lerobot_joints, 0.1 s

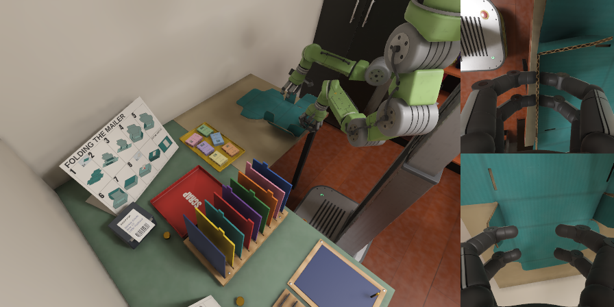R joints -2 -11 48 56 39 -97 -58, 544 -138 870, 22 17 -96, -1 98 17, 46, tips 18 -31 130, 18 31 131, -18 31 131, -18 -31 131. L joints -45 -28 49 68 22 -97 -105, 352 -28 821, 19 0 -98, 98 0 19, 0, tips 18 7 130, 18 -6 131, -18 -6 131, -18 8 131. Torso joints 818. Base. Camera 61 930 1680, 42 -50 -76, -76 -64 0
{"right_j1.pos": -2.4, "right_j2.pos": -10.6, "right_j3.pos": 48.3, "right_j4.pos": 56.2, "right_j5.pos": 38.7, "right_j6.pos": -96.5, "right_j7.pos": -58.2, "right_grip.pos": 36, "right_thumb_x.pos": 18.2, "right_thumb_y.pos": -31.1, "right_thumb_z.pos": 130.4, "right_index_x.pos": 18.4, "right_index_y.pos": 30.7, "right_index_z.pos": 130.7, "right_middle_x.pos": -18.4, "right_middle_y.pos": 30.7, "right_middle_z.pos": 130.7, "right_ring_x.pos": -18.4, "right_ring_y.pos": -31.1, "right_ring_z.pos": 130.9, "left_j1.pos": -45.1, "left_j2.pos": -28.3, "left_j3.pos": 48.7, "left_j4.pos": 68.2, "left_j5.pos": 21.8, "left_j6.pos": -97.3, "left_j7.pos": -104.6, "left_grip.pos": 0, "left_thumb_x.pos": 18.0, "left_thumb_y.pos": 7.3, "left_thumb_z.pos": 130.3, "left_index_x.pos": 18.4, "left_index_y.pos": -6.4, "left_index_z.pos": 130.7, "left_middle_x.pos": -18.4, "left_middle_y.pos": -5.9, "left_middle_z.pos": 131.4, "left_ring_x.pos": -18.4, "left_ring_y.pos": 8.1, "left_ring_z.pos": 130.9, "t1.pos": 817.6, "forward.pos": 0.0, "left.pos": 0.0, "turn_left.pos": 0.0}

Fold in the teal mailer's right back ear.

{"right_j1.pos": -1.1, "right_j2.pos": -7.1, "right_j3.pos": 46.6, "right_j4.pos": 54.2, "right_j5.pos": 35.4, "right_j6.pos": -95.7, "right_j7.pos": -60.1, "right_grip.pos": 27, "right_thumb_x.pos": 18.2, "right_thumb_y.pos": -24.1, "right_thumb_z.pos": 130.4, "right_index_x.pos": 18.4, "right_index_y.pos": 25.7, "right_index_z.pos": 130.7, "right_middle_x.pos": -18.4, "right_middle_y.pos": 25.7, "right_middle_z.pos": 130.7, "right_ring_x.pos": -18.4, "right_ring_y.pos": -26.1, "right_ring_z.pos": 130.9, "left_j1.pos": -45.2, "left_j2.pos": -28.1, "left_j3.pos": 48.7, "left_j4.pos": 68.0, "left_j5.pos": 21.8, "left_j6.pos": -97.5, "left_j7.pos": -104.6, "left_grip.pos": 0, "left_thumb_x.pos": 18.1, "left_thumb_y.pos": -6.3, "left_thumb_z.pos": 120.7, "left_index_x.pos": 18.4, "left_index_y.pos": 17.2, "left_index_z.pos": 111.2, "left_middle_x.pos": -18.4, "left_middle_y.pos": 18.0, "left_middle_z.pos": 111.7, "left_ring_x.pos": -18.4, "left_ring_y.pos": -18.6, "left_ring_z.pos": 107.5, "t1.pos": 817.6, "forward.pos": 0.2, "left.pos": 0.0, "turn_left.pos": 0.0}
